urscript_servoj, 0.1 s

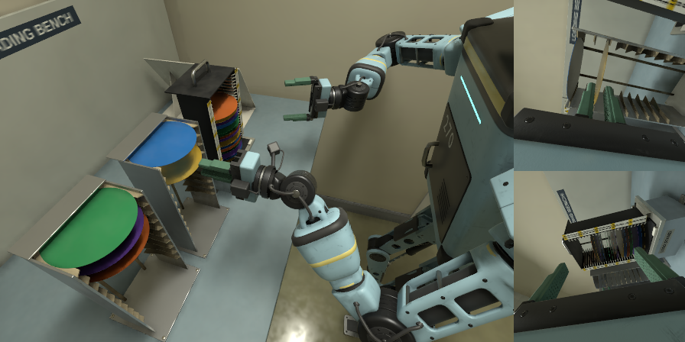R joints 75 55 -87 131 -27 -55 5, 505 -141 260, 93 37 0, 0 -1 -100, 110. L joints 38 20 -23 115 -15 -51 -53, 607 210 288, 100 -1 0, 0 0 -100, 16. Torso joints 499. Base. Camera 361 543 694, 24 -64 -73, -95 -31 -4
servoj([1.3133, 0.9641, -1.5190, 2.2855, -0.4722, -0.9539, 0.0873]) # right
rq_move(0) # right
servoj([0.6653, 0.3480, -0.4027, 2.0095, -0.2665, -0.8899, -0.9182]) # left
rq_move(218) # left
set_torso([0.499])
set_base([0.000, 0.000, 0.0000])

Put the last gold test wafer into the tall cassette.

servoj([0.7054, 0.3314, -0.4092, 1.9352, -0.2667, -0.8572, -0.9147]) # left
